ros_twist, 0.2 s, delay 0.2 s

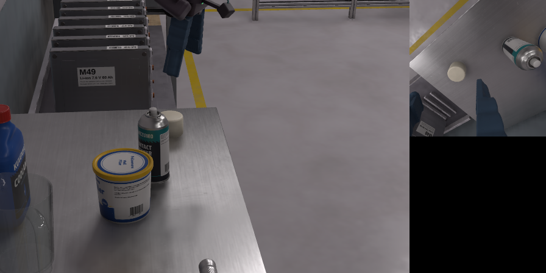R 735 181 199, 21 7 -98, -30 95 1, 104. Camera -192 1237 744, 55 -70 -45, -78 -63 1

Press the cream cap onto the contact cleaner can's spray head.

twist: {linear: {x: 0.048, y: -0.037, z: -0.142}, angular: {x: 0.00, y: 0.00, z: 0.00}}
gripper: {position: 0.104}
